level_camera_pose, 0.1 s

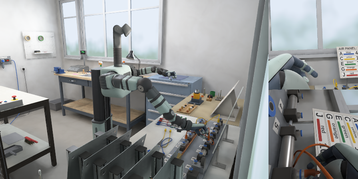R 426 556 997, 53 69 -49, 85 -42 33, 1, tips 3 32 102, 14 52 106, 6 38 52, -8 36 47. L 343 317 1617, 5 50 -86, -88 43 20, 16, tips 13 -19 105, 13 -60 106, 5 -36 62, -8 -34 56. Base. Camera 632, 0 25 97, 100 1 0
R607639499553569451585458533001t500500500i500500500m500500500r500500500 L586579654505550414412543520016t500500500i500500500m500500500r500500500 B500500500

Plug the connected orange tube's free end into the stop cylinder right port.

R604636501553569451585458533001t501499500i500502500r500499501 L581582647491555417416541536016r500500499
